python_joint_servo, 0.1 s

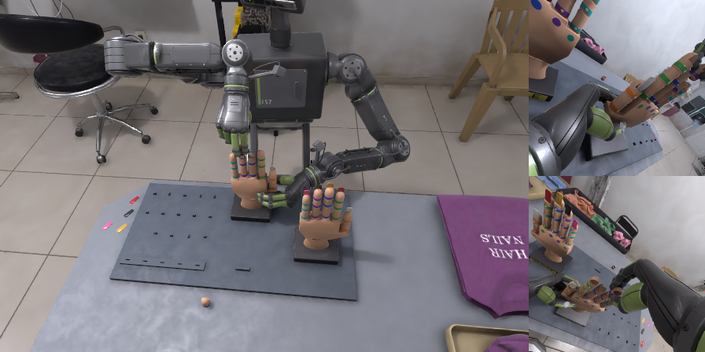R joints 130 37 -92 123 -93 92 -91, 403 -101 270, 8 -2 -100, 99 -8 8, 8, tips 16 36 124, 23 56 124, 6 61 126, -10 42 56, -22 42 51. L joints 27 34 -49 123 37 -26 93, 410 -58 103, -9 -99 -15, -100 9 -1, 22, tips 15 -29 124, 24 -66 125, 6 -66 125, -11 -43 56, -22 -41 51. Torso joints 330. Base. Camera 1028 -11 871, -66 -4 -75, -2 100 -4
right.servo_j([2.269, 0.648, -1.609, 2.151, -1.627, 1.599, -1.581])
right.gripper.move(0.008)
right.move_thumb(0.016, 0.036, 0.124)
right.move_index(0.023, 0.056, 0.124)
right.move_middle(0.006, 0.061, 0.126)
right.move_ring(-0.010, 0.042, 0.056)
right.move_little(-0.022, 0.042, 0.051)
left.servo_j([0.480, 0.601, -0.862, 2.139, 0.644, -0.448, 1.617])
left.gripper.move(0.022)
left.move_thumb(0.015, -0.029, 0.124)
left.move_index(0.024, -0.066, 0.125)
left.move_middle(0.006, -0.066, 0.125)
left.move_ring(-0.011, -0.043, 0.056)
left.move_little(-0.022, -0.041, 0.051)
torso.move(0.330)
base.move(0.000, 0.000, 0.000)

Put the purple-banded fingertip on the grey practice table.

right.servo_j([2.277, 0.643, -1.600, 2.130, -1.611, 1.609, -1.599])
right.gripper.move(0.000)
right.move_thumb(0.016, 0.050, 0.119)
right.move_index(0.022, 0.052, 0.122)
right.move_middle(0.006, 0.049, 0.120)
right.move_ring(-0.010, 0.043, 0.056)
right.move_little(-0.021, 0.042, 0.051)
left.servo_j([0.478, 0.602, -0.866, 2.135, 0.645, -0.445, 1.613])
left.gripper.move(0.007)
left.move_thumb(0.015, -0.057, 0.113)
left.move_index(0.021, -0.047, 0.118)
left.move_middle(0.005, -0.052, 0.120)
